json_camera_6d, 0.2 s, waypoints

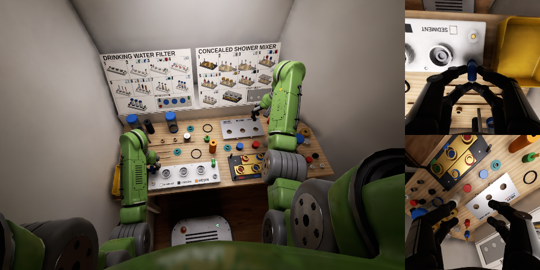R 280 -69 761, 0 51 86, -85 -45 27, 58, tips 18 -37 147, 18 37 147, -18 37 147, -18 -37 147. L -246 150 808, -2 50 87, -99 10 -8, 13, tips 18 14 146, 18 -15 146, -18 -6 146, -18 5 146. Base. Camera 839, 0 -51 -86
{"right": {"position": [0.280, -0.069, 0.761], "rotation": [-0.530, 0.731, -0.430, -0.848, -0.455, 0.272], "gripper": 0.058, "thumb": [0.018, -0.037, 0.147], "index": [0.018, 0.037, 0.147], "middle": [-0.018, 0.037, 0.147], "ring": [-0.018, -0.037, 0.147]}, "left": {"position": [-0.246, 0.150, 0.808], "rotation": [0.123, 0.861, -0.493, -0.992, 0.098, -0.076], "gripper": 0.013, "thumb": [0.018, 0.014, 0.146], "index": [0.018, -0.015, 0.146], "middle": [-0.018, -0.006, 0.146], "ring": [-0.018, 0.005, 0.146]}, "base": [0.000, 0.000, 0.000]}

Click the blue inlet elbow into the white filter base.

{"right": {"position": [0.280, -0.069, 0.761], "rotation": [-0.530, 0.731, -0.430, -0.848, -0.455, 0.271], "gripper": 0.058, "thumb": [0.018, -0.038, 0.147], "index": [0.018, 0.037, 0.147], "middle": [-0.018, 0.037, 0.147], "ring": [-0.018, -0.037, 0.147]}, "left": {"position": [-0.246, 0.153, 0.814], "rotation": [0.124, 0.857, -0.501, -0.992, 0.096, -0.081], "gripper": 0.000, "thumb": [0.018, 0.005, 0.142], "index": [0.017, -0.004, 0.142], "middle": [-0.018, 0.005, 0.141], "ring": [-0.018, -0.005, 0.141]}, "base": [0.000, 0.000, 0.000]}
